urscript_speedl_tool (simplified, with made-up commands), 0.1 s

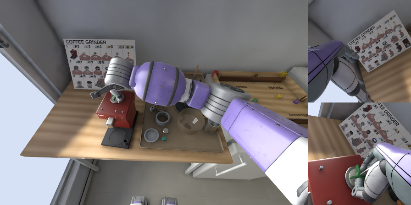R -161 400 354, 0 100 4, -54 -4 84, 8, tips 18 31 106, 18 62 108, 6 45 63, -10 43 56. L -441 170 293, 0 100 9, -3 9 -100, 96, tips 15 12 123, 21 -106 124, 4 -106 125, -13 -107 122. Base. Head 1 51. Camera 580, 0 78 63, 100 0 0

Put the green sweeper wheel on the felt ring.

right: speedl(in_tool([0.001, -0.006, 0.016, 0.00, 0.00, 0.00]), a=5)
right: rq_move(255)
right: set_thumb([0.000, 0.000, 0.000])
right: set_index([0.000, 0.000, 0.000])
right: set_middle([0.000, 0.000, 0.000])
right: set_ring([0.000, 0.000, 0.000])
left: speedl(in_tool([0.000, 0.000, 0.000, 0.00, 0.00, 0.00]), a=5)
left: rq_move(0)
left: set_thumb([0.000, 0.000, 0.000])
left: set_index([0.000, 0.000, 0.000])
left: set_middle([0.000, 0.000, 0.000])
left: set_ring([0.000, 0.000, 0.000])
set_base([0.000, 0.000, 0.00])
set_head([0.00, 0.00])
